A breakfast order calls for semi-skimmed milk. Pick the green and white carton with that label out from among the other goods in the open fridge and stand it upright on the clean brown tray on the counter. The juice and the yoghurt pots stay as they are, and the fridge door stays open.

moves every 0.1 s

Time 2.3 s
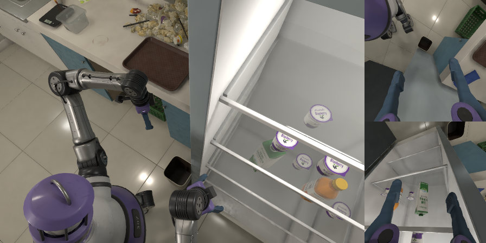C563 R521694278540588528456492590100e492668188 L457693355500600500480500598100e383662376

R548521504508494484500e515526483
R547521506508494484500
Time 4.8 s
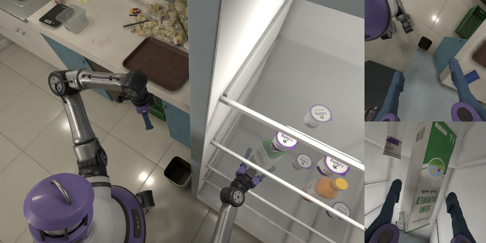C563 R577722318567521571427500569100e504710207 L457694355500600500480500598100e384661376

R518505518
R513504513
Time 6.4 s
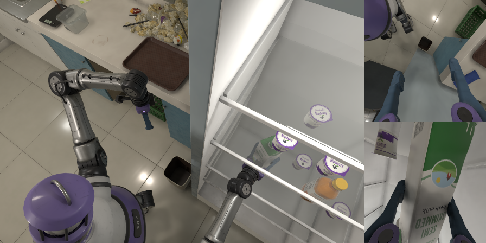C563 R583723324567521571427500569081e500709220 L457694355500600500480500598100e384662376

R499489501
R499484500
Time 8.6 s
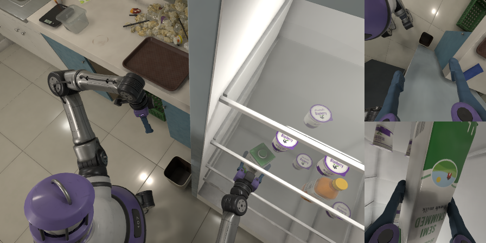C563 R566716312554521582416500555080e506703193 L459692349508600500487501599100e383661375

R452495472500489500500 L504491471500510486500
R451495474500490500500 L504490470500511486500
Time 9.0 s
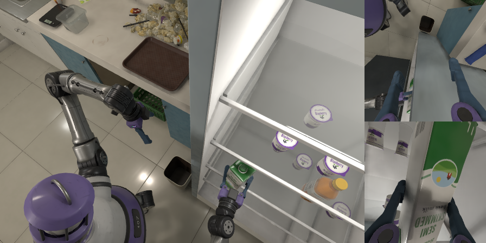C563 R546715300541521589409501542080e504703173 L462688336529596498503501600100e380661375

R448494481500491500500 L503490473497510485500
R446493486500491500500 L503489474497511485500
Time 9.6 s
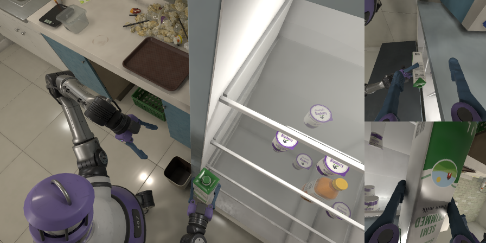C563 R515712291525521595403500526080e500702159 L465681320554583485526500597100e377665377

R447489514500492500500e504495511 L499491481495511488500
R451488521500492500500e507494522 L499492483495511488500
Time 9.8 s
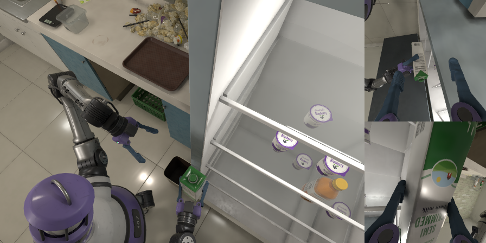C563 R501710293518521596402500519080e501701161 L465679315562575476536500593100e377668379

R454487526500492500500e509494529 L500494484495511489500
R461489527500493500500e508493531 L505501485496509492500
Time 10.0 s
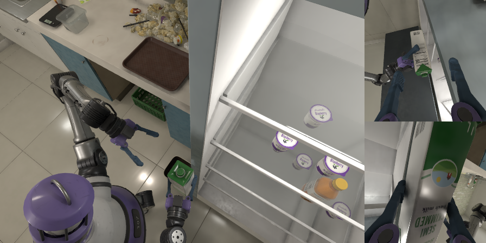C563 R490707299513521597401500513080e503700167 L465678311566569469543500590100e377671381

R467490524500495500500e506492530 L511507486497506494500
R478492517500497500500e503492523 L516515485498503497500
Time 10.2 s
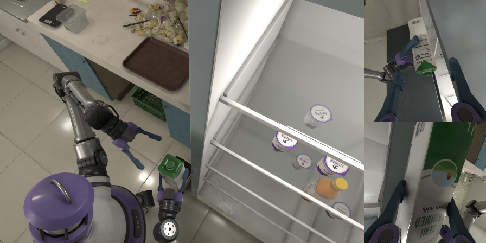C563 R483705304509521597400500509080e504698174 L468679308567565464548499588100e378672382

R487494510501498500500e501494513 L520519485
R495496504e501499504 L521520486
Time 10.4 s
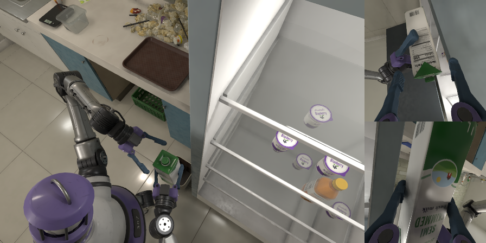C563 R479704307507521598400500508080e504697178 L472683306567564463548500588100e381669381

Re500499501 L519519487
L515515490
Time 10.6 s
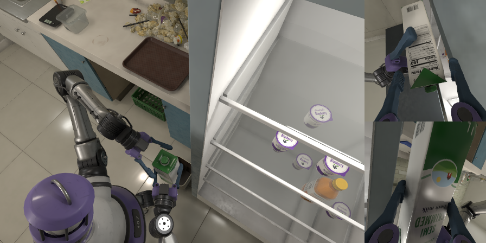C563 R479704307507520598400500507080e504698178 L476687303567564463548500588100e384665379

R499497499 L512512493
L508508495
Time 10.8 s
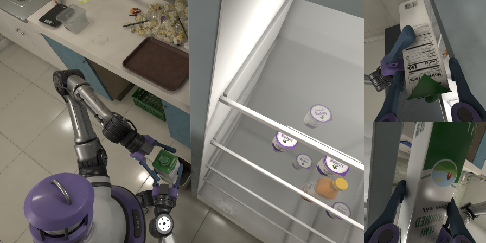C563 R479704307507520598400500507080e504697178 L480690301567564463548500588100e386663377

L504505497
hold
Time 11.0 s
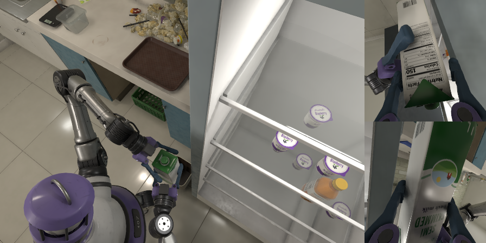C563 R479704307507520598400500507080e504697178 L481692301567564463548500588100e386662377

hold
hold
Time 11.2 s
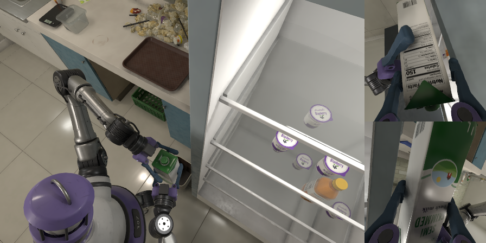C563 R479704307507520598400500507080e504697178 L481692301567564463548500588100e386662377

L500499500500501500460
L500499500500501500460
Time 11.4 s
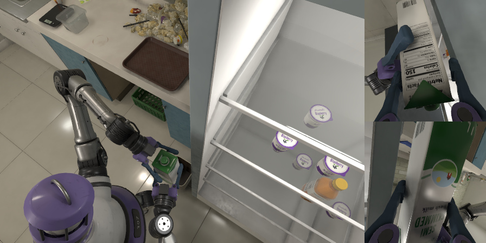C563 R479704307507520598400500507080e504697178 L481692301567564462549500587099e387662377

L500500500500500500460
L499500499500500500460
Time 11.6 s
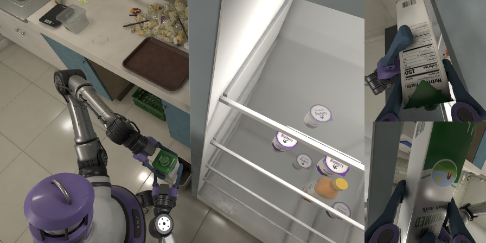C563 R479704307507520598400500507080e504697178 L481692301567564463549500587072e387662377

L499500499500500500460
L499500499500500500490
L499500500500500500490
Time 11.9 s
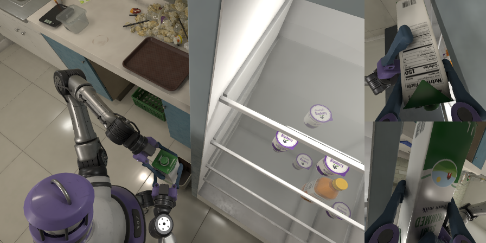C563 R479704307507520598400500507080e504698178 L481692301567564463549500587072e387662377

L499500499500500500490
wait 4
R500500500499500500519
hold
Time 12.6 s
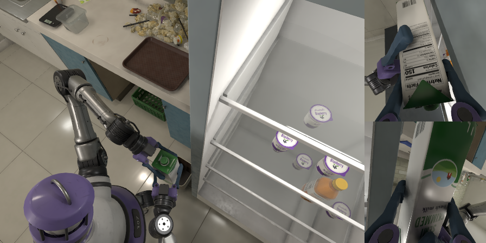C563 R479704307507520598400500507080e504698178 L481692301567564463549500587072e387662377

hold
hold
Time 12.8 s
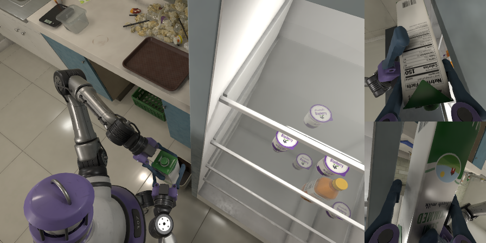C563 R479704307507520598400500507099e504697178 L481693300567565463549500587072e387662377

hold
hold
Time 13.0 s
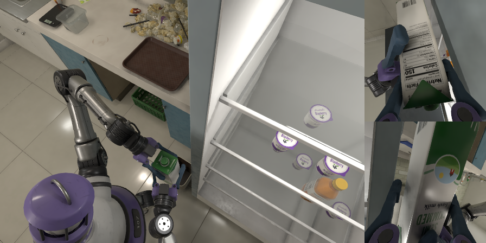C563 R479704307507521598400500507099e504697178 L481693300567565463549500587072e387662377

R499500498
R499499495
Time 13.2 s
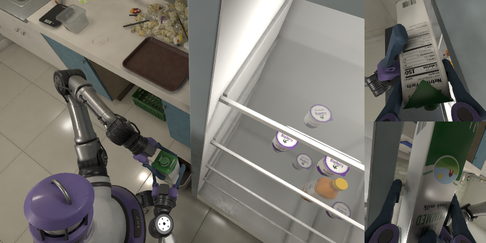C563 R479704306507521598400500507099e504697178 L481692300567564463549500587072e387662377

R498498489 L499497501
R497496481 L499497502
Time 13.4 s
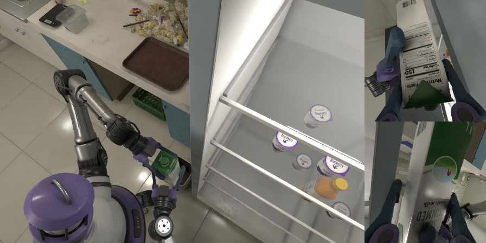C563 R479704304507521598400500507099e504696175 L481692301567564463549500587072e387662377

R496494474 L499498507
R496493469 L499498516
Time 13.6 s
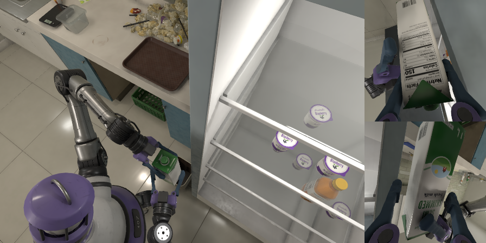C563 R479702299507521598400500507099e502695170 L481692302567564463549500587072e386663378

R496494470 L499499529
R496495473 L499500541
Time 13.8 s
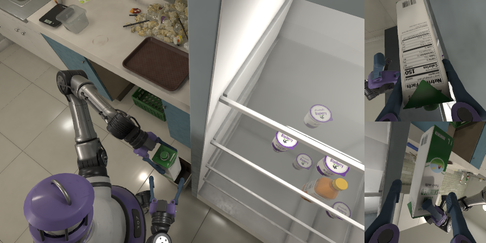C563 R478701293507521598400500507099e500694162 L481692306567564463549500587072e385669382

R497496479 L499501549
R498497487 L499501552
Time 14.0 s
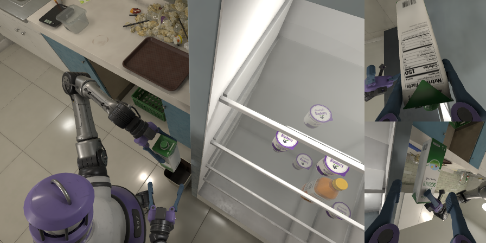C563 R478700287507521598400500507099e497693156 L480693319567564463549500587072e383680388

R499498493 L500500553500498500500
L501500553500497500500
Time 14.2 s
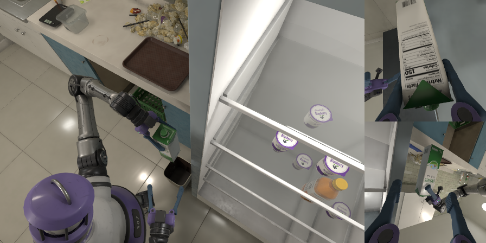C563 R478700285507521598400500507099e496693154 L480694330567564463548500588072e383692392

L501500553500497500500
L501500553500496500500
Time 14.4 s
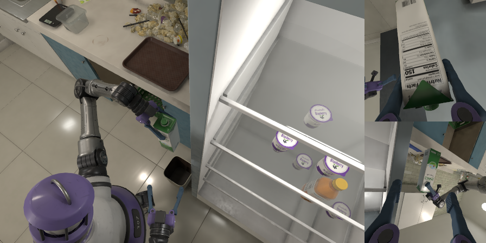C563 R478700285507521598400500507099e496692154 L480694339568564464547500588072e383703395

L501500553500495500500
L501499552500494500500
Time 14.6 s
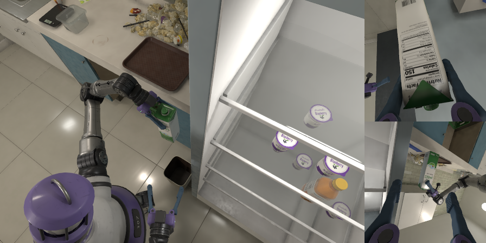C563 R478700285507521598400500507099e496692154 L479695354570564467543500590072e385712396

L501499553500493500500
L501499554500492500500
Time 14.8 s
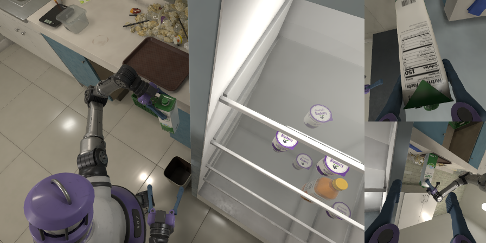C563 R478700285507521598400500507099e496692154 L479695366571564470539500592072e386718396

L501498553500490500500
L501498553500489500500
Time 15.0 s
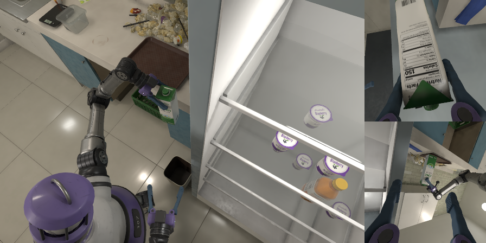C563 R478700285507521598400500507099e496692154 L479696378573564475532500595072e388722396

L500498553501488500500
L499498554501487500500e498500500
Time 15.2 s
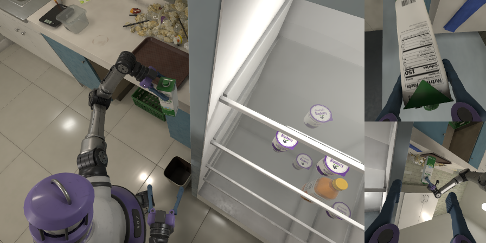C563 R478700285507521598400500507099e496692154 L479697390574564482524500597072e388724396

L498499554500485500500e498499500
L496499553500484500500e499499500
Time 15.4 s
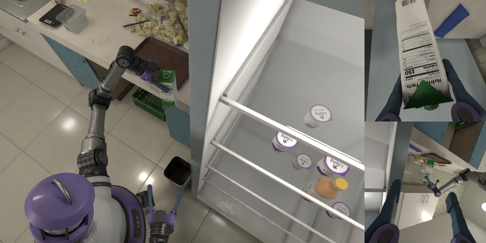C563 R478700285507521598400500507099e496692154 L479697399576564487516500599072e388724396

L495499553501484499500e499499500
L493500553501484499500
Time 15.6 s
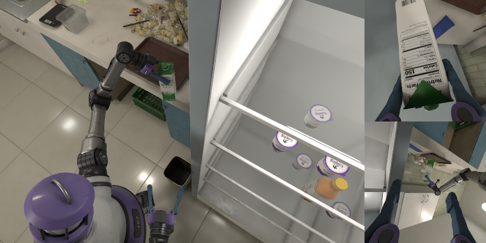C563 R478700285507521598400500507099e496692154 L477699414577564499501500600072e387725396

L491501553500483500500
L490501552500483500500
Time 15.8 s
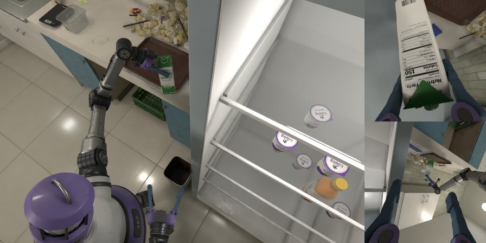C563 R478700285507521598400500507099e496692154 L475700426576564508489501599072e387725396

L488501552501483500500
L486502551501483499500
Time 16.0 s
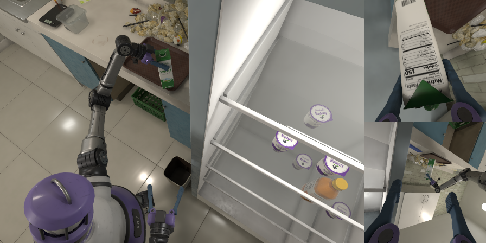C563 R478700285507521598400500507099e496692154 L472702438574565517477501597072e387725396

L485503551501483499500
L484503550501483500500
